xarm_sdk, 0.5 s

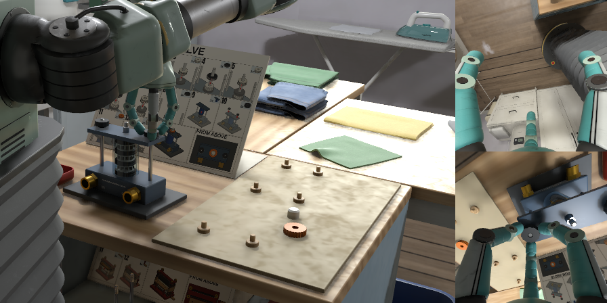R 492 -197 1021, 0 0 -100, 95 30 0, 27, tips 0 -22 147, 18 11 147, -19 11 147. L 360 275 1176, 0 0 -100, 0 -100 0, 142, tips 0 82 147, 71 -41 147, -71 -41 147. Base. Camera -762 -519 1429, 94 12 -33, 15 -99 7
right.set_servo_cartesian([492.3, -197.4, 1021.1, 179.9, 0.1, 107.6])
right.set_gripper_position(164)
right.move_thumb(0.0, -22.1, 146.9)
right.move_index(18.1, 10.7, 147.0)
right.move_middle(-19.1, 10.8, 146.6)
left.set_servo_cartesian([359.6, 275.3, 1175.9, 179.9, 0.1, 0.0])
left.set_gripper_position(850)
left.move_thumb(0.0, 82.0, 146.6)
left.move_index(71.1, -41.0, 146.5)
left.move_middle(-71.1, -41.0, 146.5)
base.move(0.0, 0.0, 0.0)

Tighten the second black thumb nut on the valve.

right.set_servo_cartesian([492.4, -197.3, 1021.2, 180.0, 0.1, 93.3])
right.set_gripper_position(51)
right.move_thumb(0.0, -4.6, 139.7)
right.move_index(-1.0, -1.2, 135.8)
right.move_middle(-0.1, 0.1, 136.4)
left.set_servo_cartesian([360.0, 275.4, 1175.8, 179.9, 0.1, 0.0])
base.move(0.1, 0.2, 0.0)
